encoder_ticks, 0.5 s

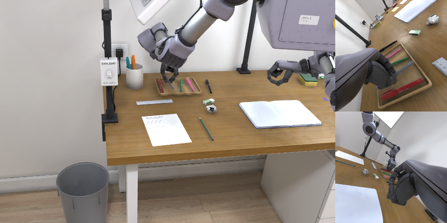R joints -6 -3 113 65 -89 -63, 365 -38 860, -1 55 -84, 25 81 53, 0, tips 15 39 108, 21 50 109, 5 44 68, -12 41 60, -27 39 55. L joints 21 28 69 63 -88 -84, 485 395 786, 0 0 -100, -27 96 0, 7, tips 15 -34 124, 21 -56 125, 5 -56 125, -12 -42 59, -27 -39 54. Torso joints 566. Base. Camera -1018 391 1479, 87 0 -50, 3 -100 5
1979,2012,3328,2787,1037,1327,0,15,39,108,21,50,109,5,44,68,-12,41,60,-27,39,55,2283,2368,2835,2765,1044,1091,7,15,-34,124,21,-56,125,5,-56,125,-12,-42,59,-27,-39,54,566,0,0,2048

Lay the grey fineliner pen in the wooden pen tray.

1979,2012,3328,2787,1037,1327,0,16,40,107,21,48,108,5,44,68,-12,41,60,-27,39,55,2286,2366,2825,2761,1048,1083,0,15,-40,123,21,-54,125,5,-54,124,-12,-42,59,-27,-39,54,566,0,0,2048
